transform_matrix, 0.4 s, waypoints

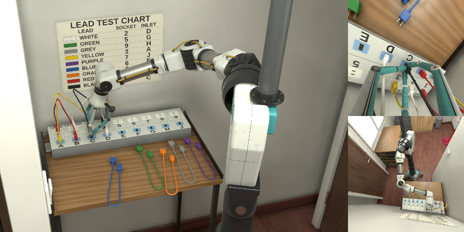R 614 -526 896, 23 5 -97, 89 39 23, 9, tips 0 -5 195, 14 4 199, -13 3 198. Base. Camera 100 1110 2116, 9 -83 -56, -99 -12 3
matrix: -0.389 0.892 0.229 0.614 0.920 0.389 0.048 -0.526 -0.046 0.229 -0.972 0.896; gripper: 0.009; thumb: 0.000 -0.005 0.195; index: 0.014 0.004 0.199; middle: -0.013 0.003 0.198
base: 0.000 0.000 0.000

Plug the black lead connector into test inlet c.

matrix: -0.393 0.903 0.173 0.612 0.918 0.395 0.026 -0.527 -0.045 0.169 -0.985 0.888; gripper: 0.028; thumb: 0.000 0.012 0.188; index: -0.021 -0.013 0.181; middle: 0.021 -0.012 0.182
